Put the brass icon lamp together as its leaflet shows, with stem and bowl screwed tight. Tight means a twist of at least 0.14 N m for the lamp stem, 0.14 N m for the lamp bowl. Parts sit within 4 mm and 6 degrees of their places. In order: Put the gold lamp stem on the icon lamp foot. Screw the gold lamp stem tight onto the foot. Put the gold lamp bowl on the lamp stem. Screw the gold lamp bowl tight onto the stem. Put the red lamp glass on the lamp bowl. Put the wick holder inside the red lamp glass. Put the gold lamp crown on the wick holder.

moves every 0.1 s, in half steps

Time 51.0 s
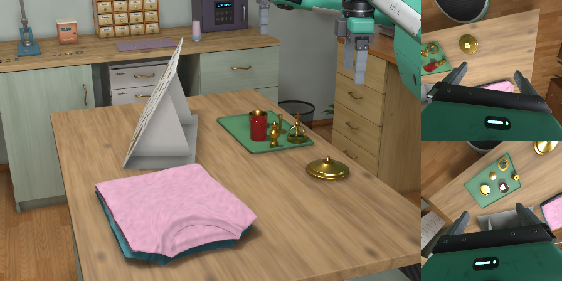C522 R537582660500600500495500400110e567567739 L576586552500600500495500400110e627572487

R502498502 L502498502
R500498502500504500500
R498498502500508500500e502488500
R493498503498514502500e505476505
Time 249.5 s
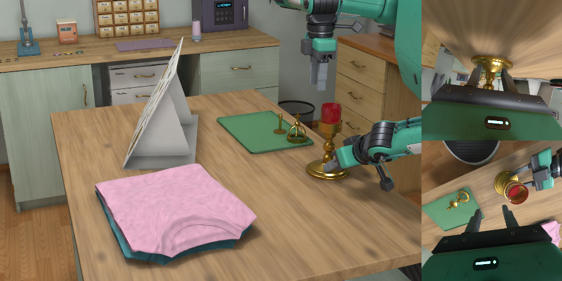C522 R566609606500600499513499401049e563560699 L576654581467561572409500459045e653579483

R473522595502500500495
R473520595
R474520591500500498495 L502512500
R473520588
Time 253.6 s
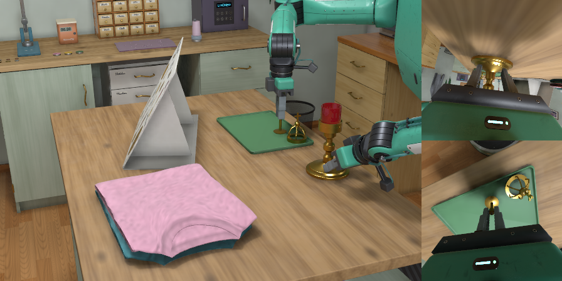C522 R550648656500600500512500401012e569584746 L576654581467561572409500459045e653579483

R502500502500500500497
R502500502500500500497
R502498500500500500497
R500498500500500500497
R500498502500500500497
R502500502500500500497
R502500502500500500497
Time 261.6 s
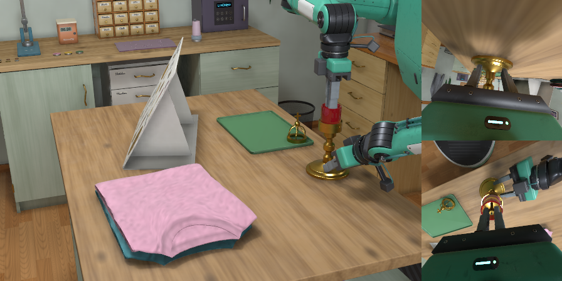C522 R572617587499600500513500401012e566561680 L576654581467561573409500459045e652579483

R502504502500500500497
R502502502500500500497
R502502500500500500497
R502500500500500500497
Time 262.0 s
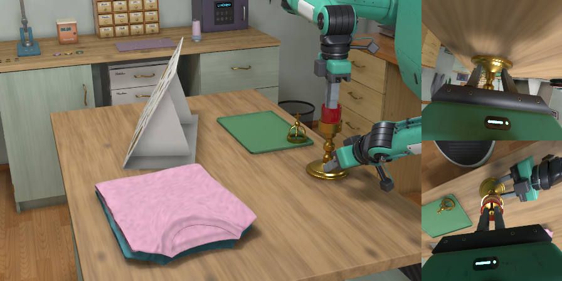C522 R573618587500600500513500401012e566561680 L576654581467561573409500459045e652579483

R502500502500500500497
R502500502500500500497
R500502502500500500497
R500502500498500500497
R502500500498500500497
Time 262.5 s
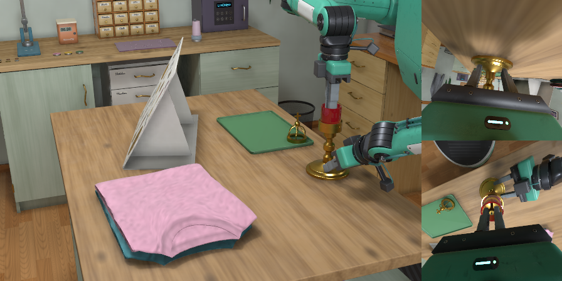C522 R572618587500600500513500401012e566562680 L576654581467561573409500459045e652579483

R502498502500500500500
hold
R502498500500500500497
R502500500500500500497
R502500500500500500497
R500498502
R500498500
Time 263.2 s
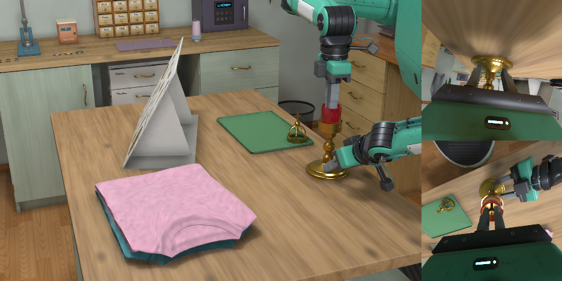C522 R573618587500600500513500401012e566562680 L576654581467561573409500459045e652579483

R500500500500500500497
R502500500500500500505
hold
R502500500
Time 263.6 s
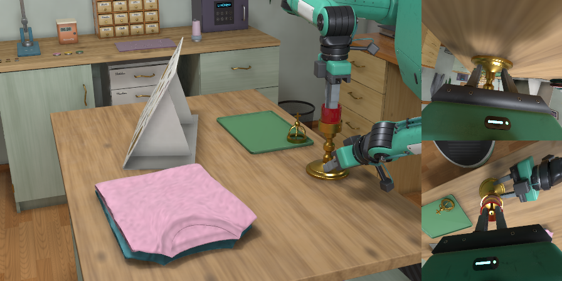C522 R573618587500600500513500401017e566562680 L576654581467561573409500459045e652579483

hold
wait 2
R500496502
R500492502
R502486500
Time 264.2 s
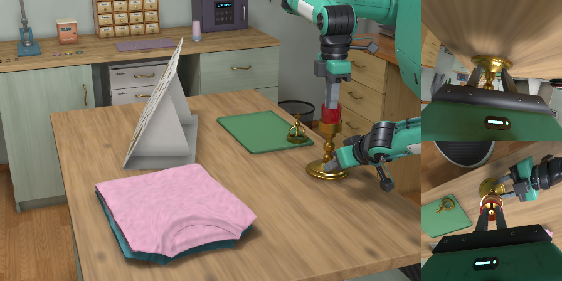C522 R572617587500600500513500401017e566561679 L576654581467561573409500459045e652579483

R502482500
R502478500
R500474500
R502470500
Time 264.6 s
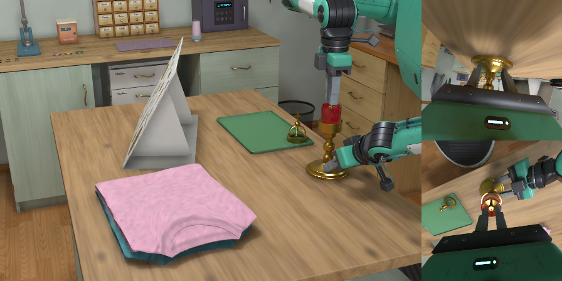C522 R572613586500600500513500401017e567559679 L576654581467561573409500459045e652579483

R502466498
R500456502
R497448512500498500504
R494454536500496500500
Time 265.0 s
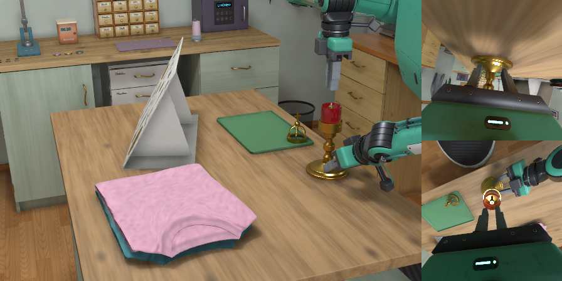C522 R572604587500600500513500401017e567555680 L576654581467560573409500459045e652579483

R494470558500492500509
R487488581500488500500
R482504594500486500504
R479516596500486500500 L502510502
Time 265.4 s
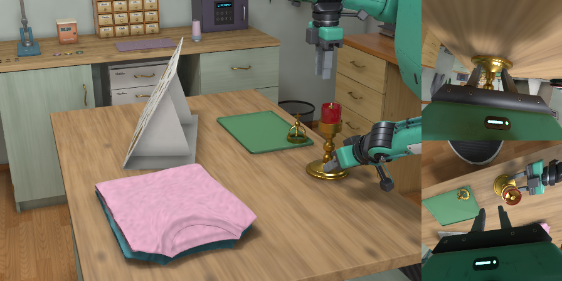C522 R569601605499600500522500403030e564554695 L576654581467561573409500459045e652579483

R478526591500488500500
R481538586500492498500
R487546581500496498503
R489552581
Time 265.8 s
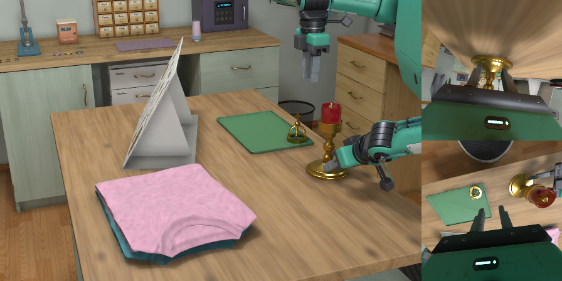C522 R565610623500600499528499404033e563560714 L576654581467561572409500459045e652579483

R487554579502500500500 L502512500
R485556577
R487558571
R489566551
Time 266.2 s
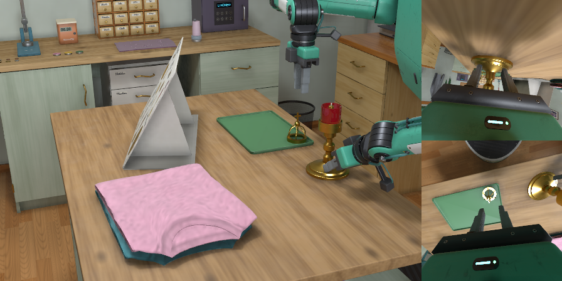C522 R562623638500600500527500404033e564568730 L576654581467561572409500459045e652579483

R494572527e503532523
R498566510e500528508
R500554500e498530500
R500544498
